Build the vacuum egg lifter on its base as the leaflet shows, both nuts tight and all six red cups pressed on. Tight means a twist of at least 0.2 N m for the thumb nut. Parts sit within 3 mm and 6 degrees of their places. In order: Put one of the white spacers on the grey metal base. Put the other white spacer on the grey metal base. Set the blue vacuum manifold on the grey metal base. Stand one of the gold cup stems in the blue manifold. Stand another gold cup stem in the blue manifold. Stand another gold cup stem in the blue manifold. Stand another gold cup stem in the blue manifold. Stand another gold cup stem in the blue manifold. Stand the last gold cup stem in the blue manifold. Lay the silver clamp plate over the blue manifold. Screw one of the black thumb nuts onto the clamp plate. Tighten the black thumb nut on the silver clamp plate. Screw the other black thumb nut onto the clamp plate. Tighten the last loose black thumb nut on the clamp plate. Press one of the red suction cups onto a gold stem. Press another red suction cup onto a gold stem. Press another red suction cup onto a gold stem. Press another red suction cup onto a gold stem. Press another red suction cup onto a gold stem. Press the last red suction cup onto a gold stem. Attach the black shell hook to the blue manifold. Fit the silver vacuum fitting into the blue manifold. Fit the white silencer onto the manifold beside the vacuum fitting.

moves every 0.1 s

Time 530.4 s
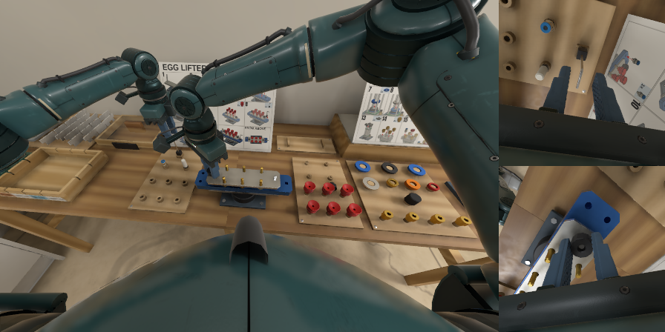C549 R474592322500600501438499578024e543511306 L434592361499600501506500600028e397541296 E500549

R500499500500555501500e494486493
R500499500500543501500
R500499500500521501500
hold
hold
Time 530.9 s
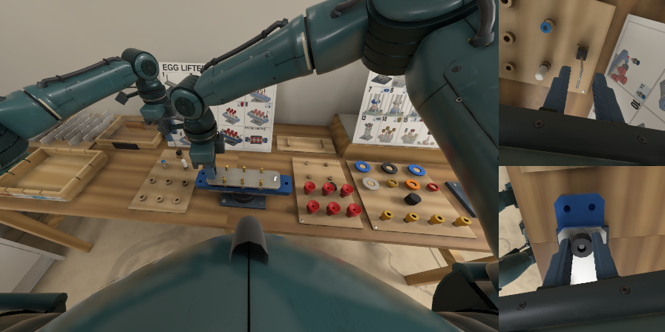C549 R474593322499600500493500600024e541507304 L434592361499600501506500600028e397542296 E500549

R500499500501500500512
hold
hold
hold
R499500500500496500500
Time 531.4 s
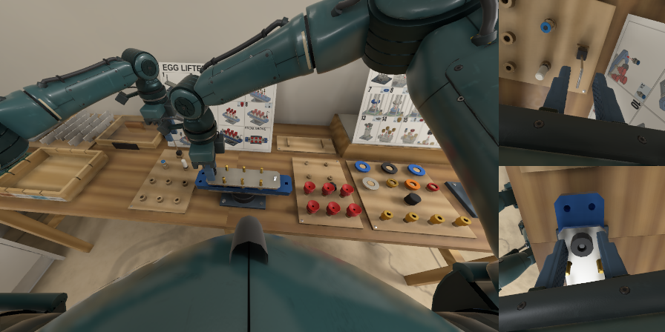C549 R474592322499600501493499600036e541507304 L434592361499600501506500600028e397542296 E500549

R500500500500477500500
R500501500500457500500e506510506
R501501500500448499500
R500500501501445499500
R500500500501444499500e505511505
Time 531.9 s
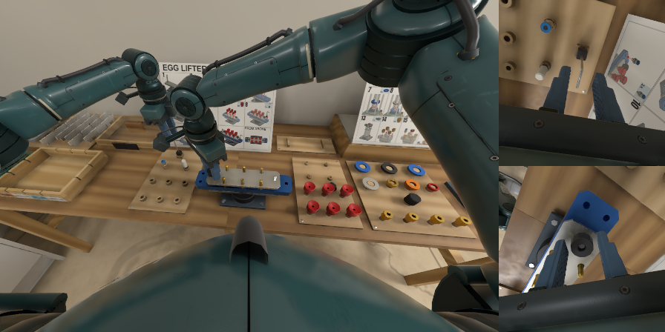C549 R474593322499600501428499569036e544512307 L434592361499600501506499600028e397542296 E500549

R500500500500445499500
R500500500500445499500e504510504
R500501500501445499500
R500500500501445499500e503509503
R500500500500445499500
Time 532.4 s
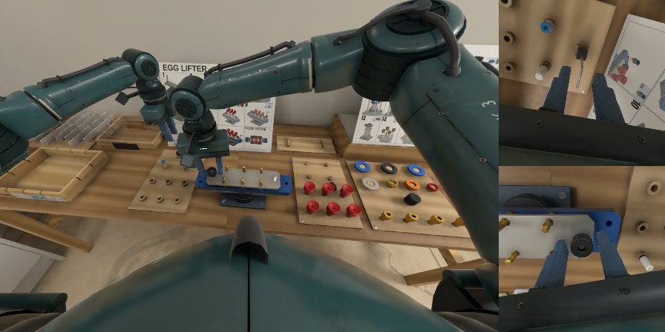C549 R474593322499600501403500474036e546518309 L434592361499600501506500600028e396542296 E500549

R500500501500445499500e503507502
R500501500500445500500
R500500500501445500500
R500500500501446499500e502507502
R500500500501446499500
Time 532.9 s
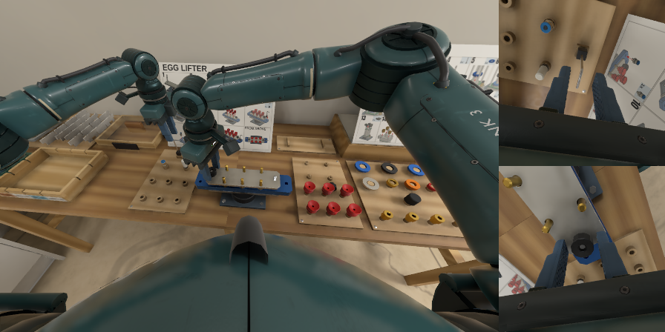C549 R474593322499600501471501404036e547522310 L434592361499600501506500600028e396542296 E500549

R500500499500445499500
R501501500500445499500e501506501
R500500500501449499500
R500500500501467500500
R500500500500487500500
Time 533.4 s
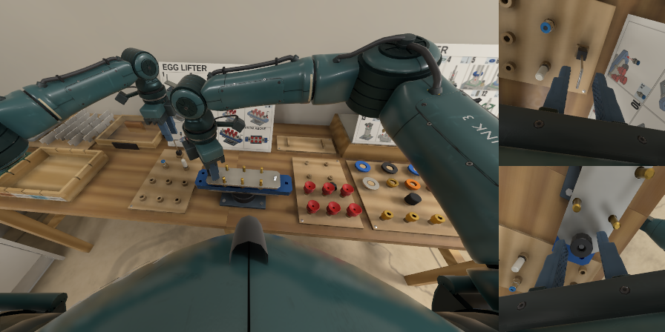C549 R474592322499600501556501417036e548525311 L434592361499600501506499600028e397541296 E500549

hold
R499500500500500500479
hold
R500500500
hold
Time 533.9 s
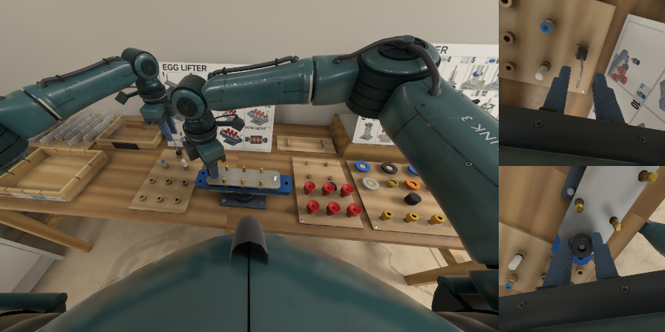C549 R474592322499600501557501418024e548525311 L434592361499600501506499600028e397541296 E500549

hold
hold
R500500500500504500500
R500500500500522500500
R500500500500540500500e499492498
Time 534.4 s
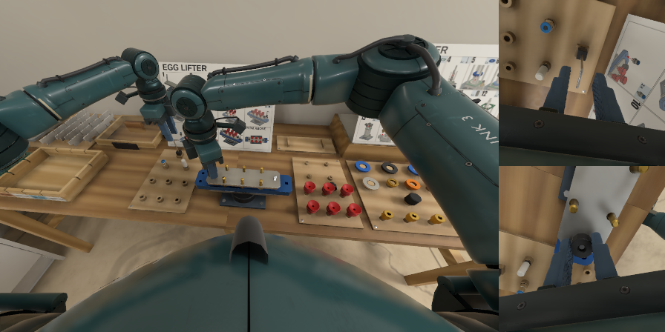C549 R474592322499600501539501408023e548525311 L434592361499600501506500600028e397541296 E500549

R500500500500549501500
R500500500499551501500
R500500500499551501500e499494499
R500500500499552501500
R500500500500551501500e499492498
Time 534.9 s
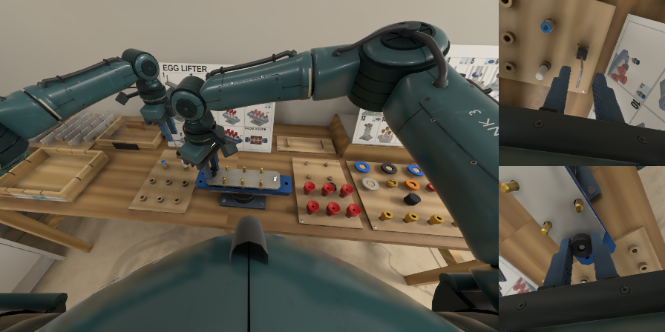C549 R474593322500600501456501410023e547522310 L434592361499600501506499600028e397542296 E500549

R500500500500551501500
R500500500499551501490e499491497
R500500500499552502500
R500500500500551502500
R500500500500551502500e498490497
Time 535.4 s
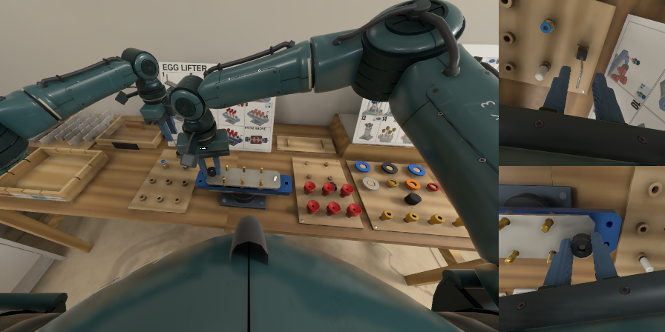C549 R474593322500600501400500492023e546517309 L434592361499600501506500600028e397542296 E500549

R500500500500551502500
R500499500500552502500
R500499500500551502500e497490496
R500499500500551502500
R500499500500552502500e496488495
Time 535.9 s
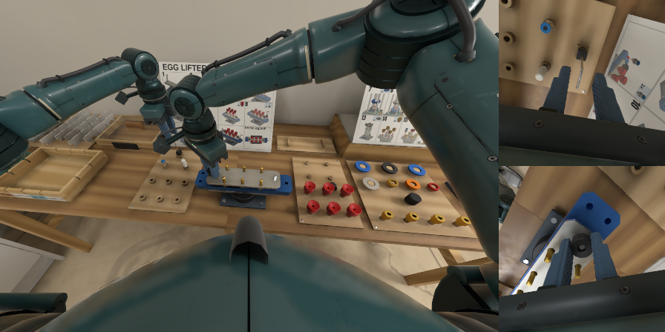C549 R474593322500600501435500576023e543512306 L434592361499600500506500600028e397541296 E500549

R500499500500549501500
R500499500500531501500
R500499500500513501500
hold
hold
R500499500500502501513
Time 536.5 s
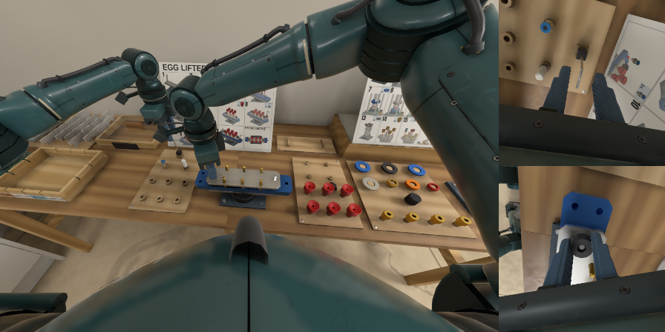C549 R474593322500600501466499594023e542509305 L434592361499600501506500600028e397541296 E500549

hold
hold
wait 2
R500500500
hold
hold
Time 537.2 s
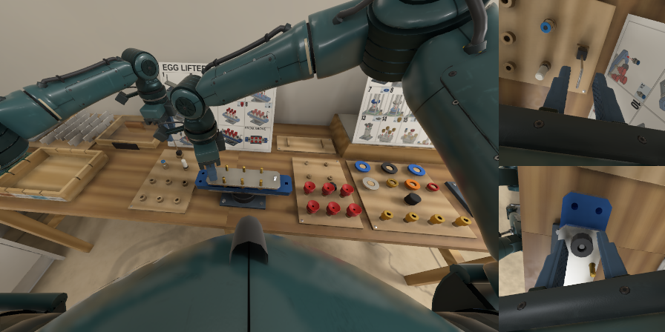C549 R474593322499600501468499595036e543509305 L434592361499600501506500600028e397542296 E500549

hold
R502491500500499500500
R507482500500497500497
R523483501499493501500e525488499
R539490501497487502500e541492501
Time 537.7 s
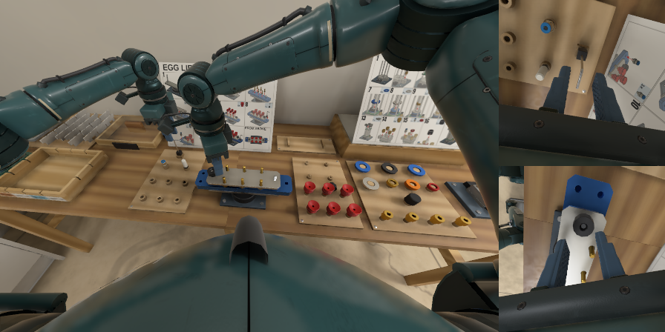C549 R481587322498600499461500592033e548506305 L434592361499600501506499600028e397542296 E500549

R549495502496484502500
R552498502496483502500
R552500502496483503500
R552501501496483503500e551507493
R552501501497483502500e548506489
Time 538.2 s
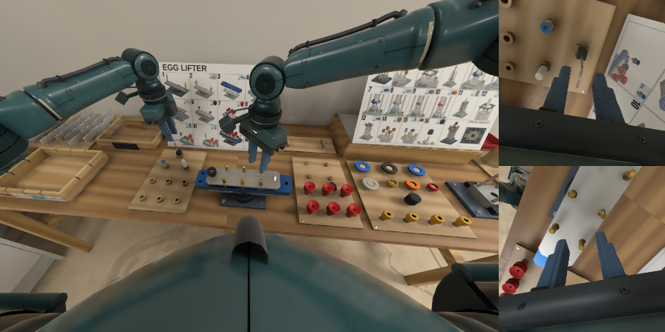C549 R508586323494599491434502575033e577508304 L434592361499600501506500600028e396542296 E500549

R552500501497483502500e546509487
R553500502496483502500e544511485
R553500502496483502500e540511483
R554500501496483502500e538512481
R552500501496483502500e534511480
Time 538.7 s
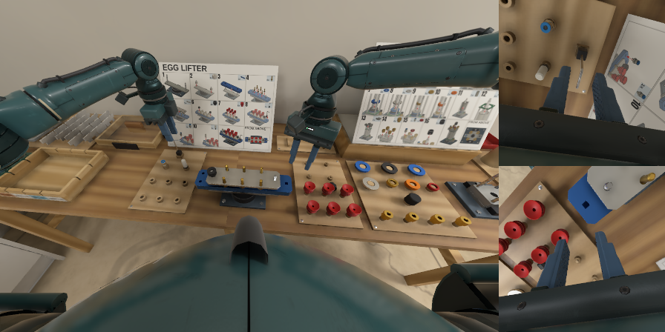C549 R537586324493598483414502550033e600514295 L434592361499600501506500600028e396542296 E500549

R553500502496483502500e531511479
R553500502496483502500e528511479
R553502501496483502500e525511480
R549507501497484502500e520511483
R534522501498488501500e512513491
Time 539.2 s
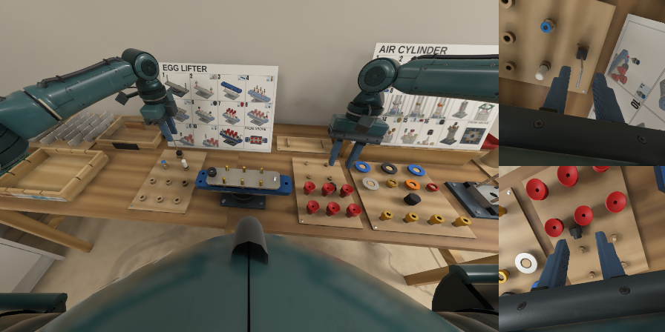C549 R564588325494597475403500522033e615520284 L434592361499600501506499600028e396542296 E500549

R517536501499494500500e503514501
R505535501
R501525500
R500513500
R500505500500500500500
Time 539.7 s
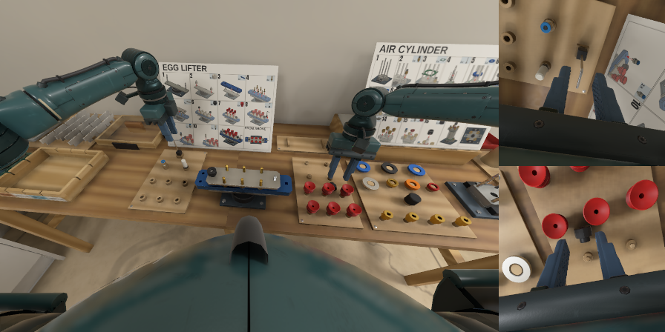C549 R566602325495596474402500519033e616525285 L434592361499600501506500600028e396542296 E500549

hold
hold
R500506501
R500513501
R500520501
